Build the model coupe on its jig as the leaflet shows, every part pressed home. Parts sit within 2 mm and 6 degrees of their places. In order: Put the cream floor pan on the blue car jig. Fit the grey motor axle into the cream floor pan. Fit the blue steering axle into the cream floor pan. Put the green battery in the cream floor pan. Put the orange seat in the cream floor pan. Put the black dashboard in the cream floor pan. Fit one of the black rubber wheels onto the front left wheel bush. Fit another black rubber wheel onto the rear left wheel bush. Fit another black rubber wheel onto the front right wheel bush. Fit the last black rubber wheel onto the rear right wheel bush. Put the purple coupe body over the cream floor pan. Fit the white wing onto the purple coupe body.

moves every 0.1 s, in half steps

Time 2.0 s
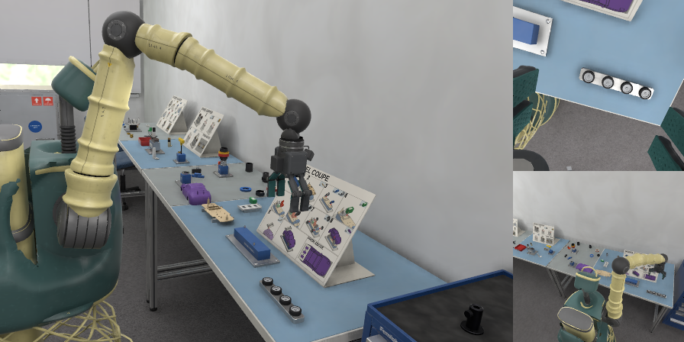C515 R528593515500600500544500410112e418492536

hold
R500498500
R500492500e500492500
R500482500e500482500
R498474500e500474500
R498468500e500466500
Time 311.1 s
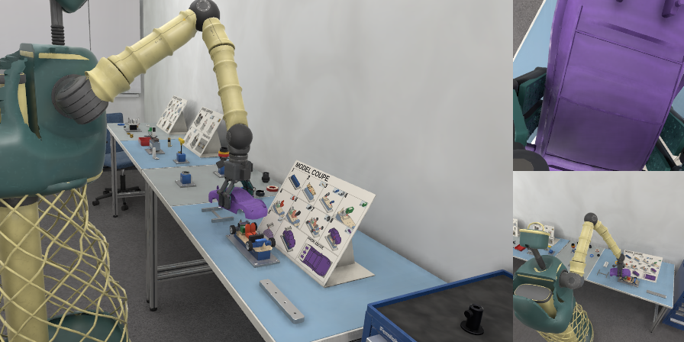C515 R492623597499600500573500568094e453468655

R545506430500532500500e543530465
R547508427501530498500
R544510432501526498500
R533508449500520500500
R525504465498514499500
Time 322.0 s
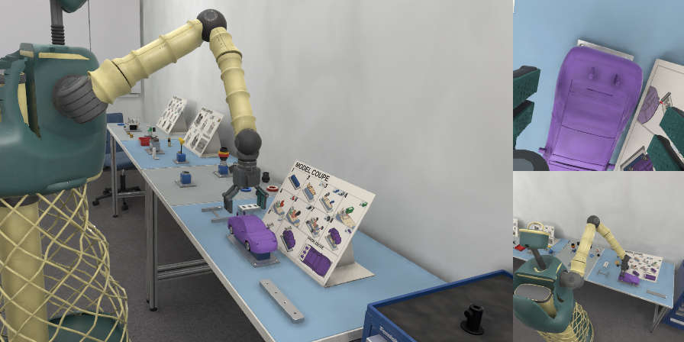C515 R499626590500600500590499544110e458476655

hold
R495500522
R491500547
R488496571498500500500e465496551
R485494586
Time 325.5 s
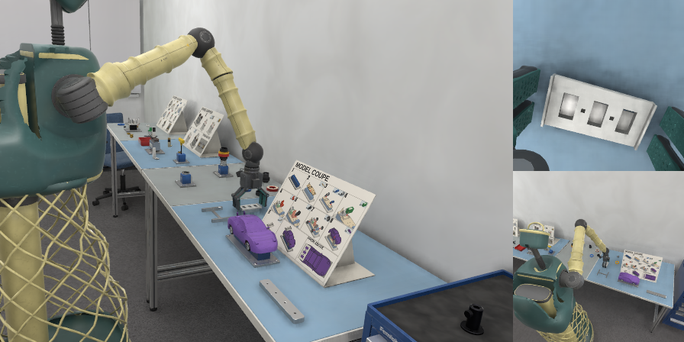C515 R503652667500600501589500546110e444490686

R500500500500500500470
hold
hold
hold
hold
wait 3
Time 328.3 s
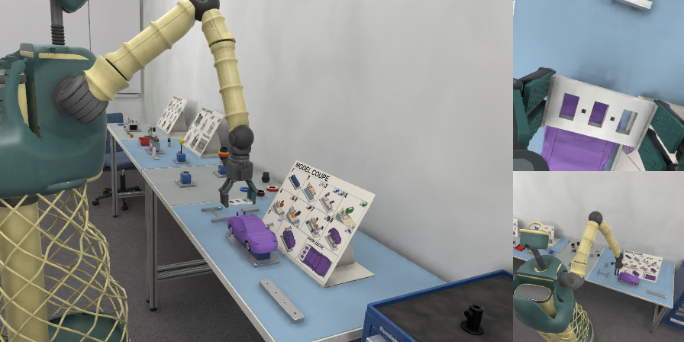C515 R493625604500600502590499544090e453459638

R500500484
R499498496
hold
hold
R501500498
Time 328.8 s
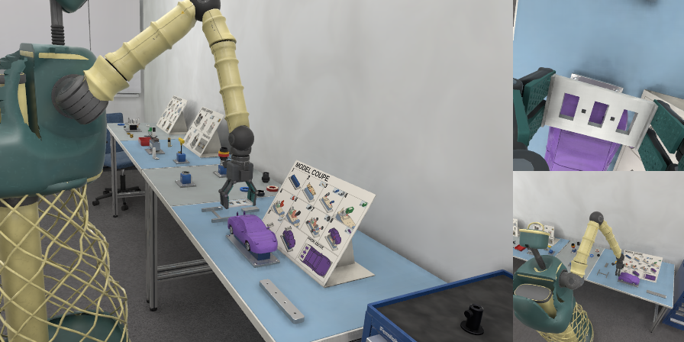C515 R493625602500600501590499544090e454459637

R504502491
R507504484
R508504482e512506483
R508508484
R509510486
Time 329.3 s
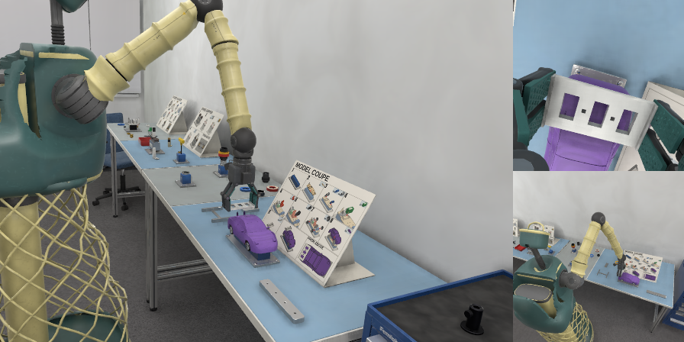C515 R495626598500600501590499544090e456461634

R506510490
R501506496
hold
hold
hold
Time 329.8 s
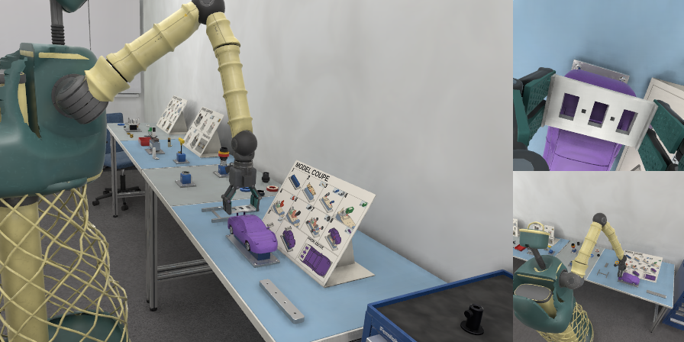C515 R496628596500600501590499544090e458462632

R500500502
hold
R500500500
hold
R500502498
R500504500
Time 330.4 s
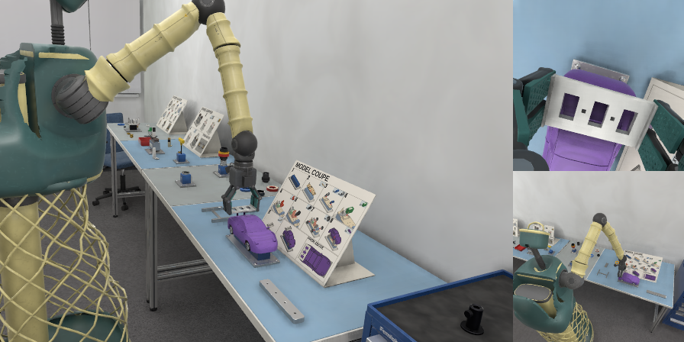C515 R496628596500600501590499544090e458463632

hold
hold
R498500500
hold
hold
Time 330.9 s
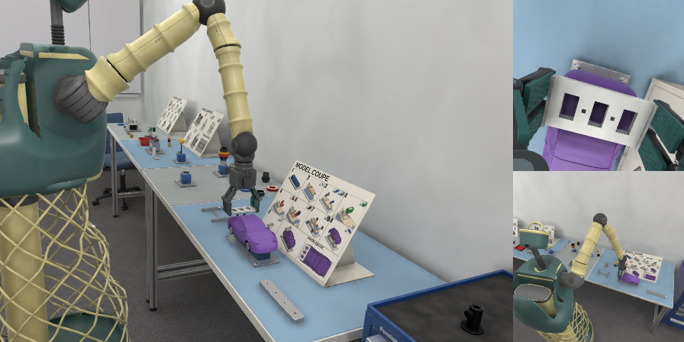C515 R496629596500600501590499544090e459463632

hold
hold
R500502502
hold
R500502500
R500504500
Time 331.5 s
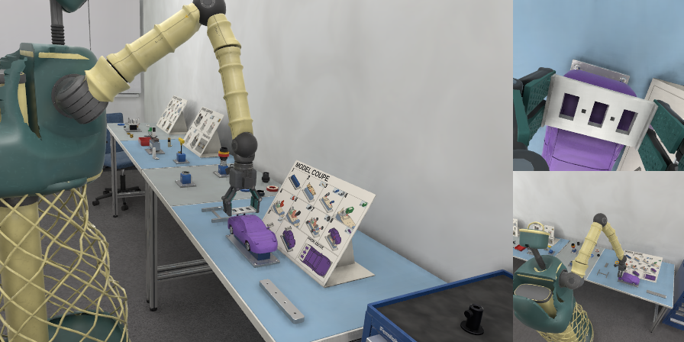C515 R496629596500600501590500544090e459463632

hold
R500502502
R499502502
R499504502
hold
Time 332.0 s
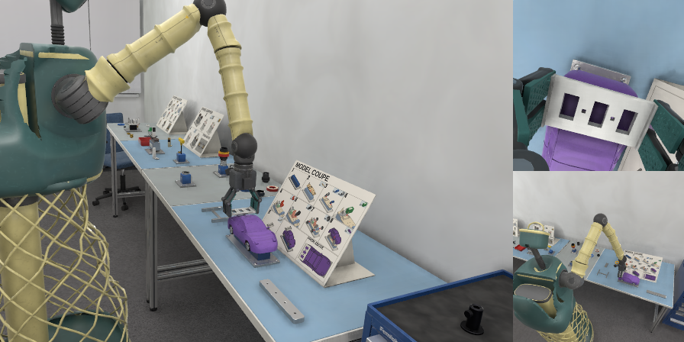C515 R496630596500600501590500544090e459464632

R500500500500500500500
hold
R500500502
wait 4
R499502502
R498504500
R498506500
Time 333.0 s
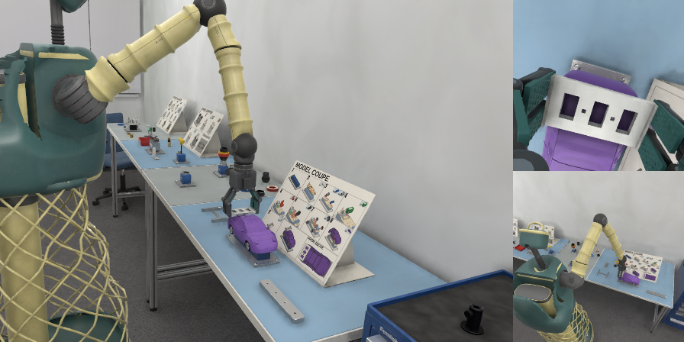C515 R496630596500600501590500544090e459464632

hold
R500508502
hold
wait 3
R498506500
R499502502
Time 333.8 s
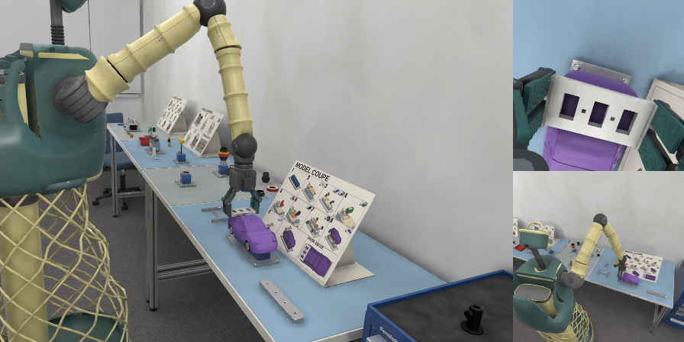C515 R496630596500600501590500544090e459464632

R500500502
R500498502
hold
hold
R499496502
hold
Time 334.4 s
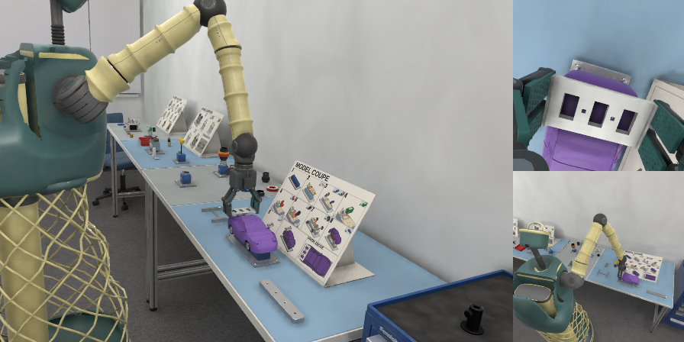C515 R496630596500600501590500544090e459464633

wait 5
R499498502
R498500500
hold
hold
hold
R500500500500500500521
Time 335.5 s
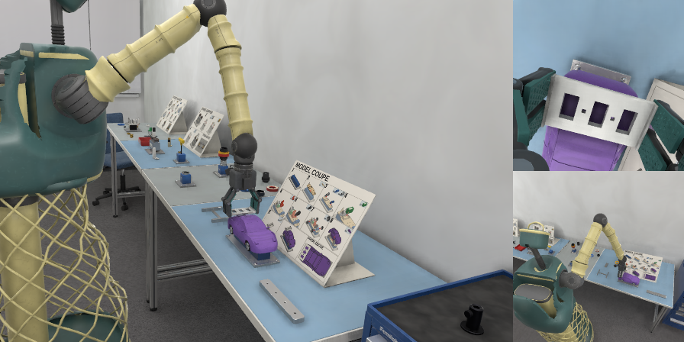C515 R496630596500600501590500544090e459464632

hold
hold
hold
R499500502
hold
